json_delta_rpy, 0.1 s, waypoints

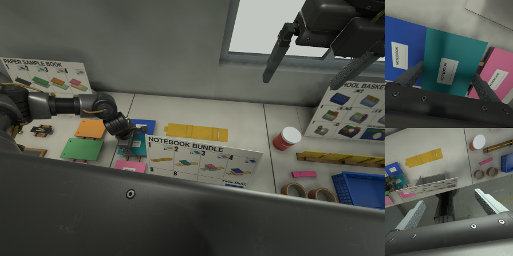R 354 -154 573, 0 0 -100, 0 -100 0, 110. L 366 339 49, 0 0 -100, -100 -10 0, 104. Base. Head 9 62. Camera 113 10 783, 47 7 -88, 15 -99 0

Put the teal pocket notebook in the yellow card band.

{"right": {"position": {"x": 1.0, "y": 0.1, "z": -0.7}}, "left": {"position": {"x": 52.4, "y": -12.4, "z": 10.0}, "rotation": {"roll": 0.0, "pitch": 0.1, "yaw": 4.3}, "grip": 0.88}, "base": {"forward": -0.7, "left": 0.0, "turn_left": 0.0}, "head": {"pan": 0.0, "tilt": -0.2}}
